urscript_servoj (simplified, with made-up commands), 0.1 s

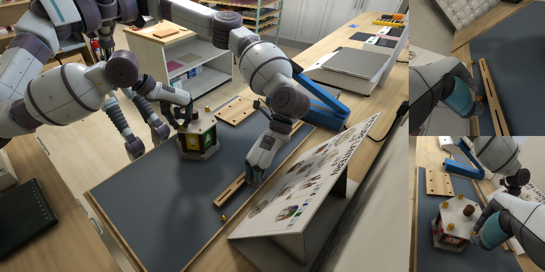R joints 85 50 -55 118 69 -68 8, 671 -107 159, 2 2 -100, 63 77 3, 2, tips 22 41 154, 24 71 155, 9 56 78. L joints 109 11 -94 40 123 -58 -65, 937 -40 40, 0 -3 -100, -15 99 -3, 16, tips 22 -33 153, 23 -84 155, 9 -54 93. Torso joints 425. Base. Camera 1161 -437 610, -57 49 -66, 70 71 -7
right: servoj([1.4753, 0.8783, -0.9528, 2.0582, 1.2096, -1.1892, 0.1463])
right: rq_move(250)
right: set_thumb([0.022, 0.041, 0.154])
right: set_index([0.024, 0.071, 0.155])
right: set_middle([0.009, 0.056, 0.078])
left: servoj([1.8950, 0.1883, -1.6356, 0.6954, 2.1488, -1.0163, -1.1329])
left: rq_move(221)
left: set_thumb([0.022, -0.033, 0.153])
left: set_index([0.023, -0.084, 0.155])
left: set_middle([0.009, -0.054, 0.093])
set_torso([0.425])
set_base([0.000, 0.000, 0.0000])

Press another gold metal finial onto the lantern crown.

right: servoj([1.4743, 0.8784, -0.9529, 2.0581, 1.2090, -1.1881, 0.1459])
right: rq_move(255)
right: set_thumb([0.024, 0.053, 0.150])
right: set_index([0.026, 0.060, 0.151])
right: set_middle([0.009, 0.056, 0.079])
left: set_thumb([0.022, -0.032, 0.153])
set_base([0.000, 0.000, -0.0001])
